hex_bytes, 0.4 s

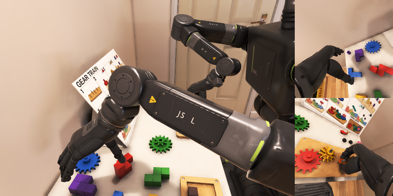R 195 431 651, -1 100 -2, -88 0 47, 15, tips 15 33 124, 23 63 125, 6 63 125, -10 43 56, -22 42 51. L -134 331 273, 0 100 0, 99 0 16, 96, tips 15 12 123, 21 -106 124, 4 -106 125, -13 -107 122, -28 -104 102. Base. Camera 1235, -2 50 86, 100 4 0

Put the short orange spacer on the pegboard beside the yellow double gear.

7FF7FE878800800800FFF800800800800800800800800800800800800800800800800800800800800800000800800800800800800800800800800800800800800800800800800
